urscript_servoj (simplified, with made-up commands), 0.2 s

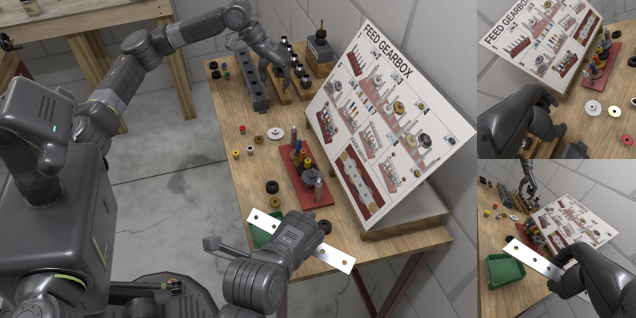R joints 105 58 -81 118 -97 44 -161, 508 -106 138, 25 28 -93, 63 69 37, 26, tips 15 26 124, 23 67 125, 6 67 125, -10 43 56, -22 42 51. L joints 117 65 -90 80 104 -71 -15, 570 389 143, 0 0 -100, -86 50 0, 23, tips 15 -20 124, 15 -74 125, 6 -44 74, -10 -40 66, -21 -39 59. Torso joints 187. Base. Camera 404 -448 782, 2 67 -74, 98 -14 -10
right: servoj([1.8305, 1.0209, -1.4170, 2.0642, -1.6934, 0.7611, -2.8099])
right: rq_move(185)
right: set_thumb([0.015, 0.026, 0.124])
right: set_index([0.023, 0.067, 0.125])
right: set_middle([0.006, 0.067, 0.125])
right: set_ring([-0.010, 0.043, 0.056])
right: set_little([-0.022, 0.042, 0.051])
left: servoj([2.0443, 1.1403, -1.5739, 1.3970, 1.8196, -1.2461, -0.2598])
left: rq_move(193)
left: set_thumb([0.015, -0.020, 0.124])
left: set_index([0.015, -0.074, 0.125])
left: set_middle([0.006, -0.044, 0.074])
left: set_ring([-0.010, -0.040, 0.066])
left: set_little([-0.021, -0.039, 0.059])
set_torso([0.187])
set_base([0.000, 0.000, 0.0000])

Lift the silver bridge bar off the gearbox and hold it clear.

right: servoj([1.8313, 1.0208, -1.4167, 2.0644, -1.6933, 0.7623, -2.8089])
right: rq_move(225)
right: set_thumb([0.016, 0.050, 0.116])
right: set_index([0.022, 0.054, 0.121])
right: set_middle([0.005, 0.057, 0.121])
right: set_little([-0.021, 0.042, 0.051])
left: rq_move(167)
left: set_thumb([0.015, -0.012, 0.126])
left: set_index([0.016, -0.083, 0.127])
left: set_middle([0.005, -0.045, 0.086])
left: set_ring([-0.010, -0.041, 0.066])
set_base([0.000, 0.000, -0.0001])
